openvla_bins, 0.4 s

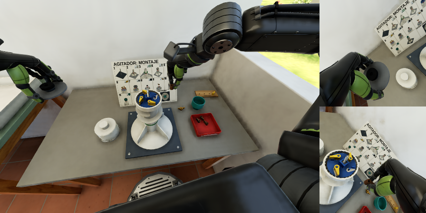R 55 -86 412, 0 65 76, -48 -67 56, 0, tips 15 37 125, 16 59 126, 6 43 71, -10 40 63, -21 39 57. L -353 -55 337, 1 64 76, 8 76 -64, 80, tips 15 -3 125, 21 -99 126, 4 -97 125, -12 -94 121, -28 -95 107. Camera 582, 0 -64 -76

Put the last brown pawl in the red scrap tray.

151 125 127 128 165 172 1 128 128 128 128 128 128 128 128 128 128 128 128 128 128 128 128 128 128 128 128 128 173 129 128 129 128 128 128 128 128 128 128 128 128 128 128 128
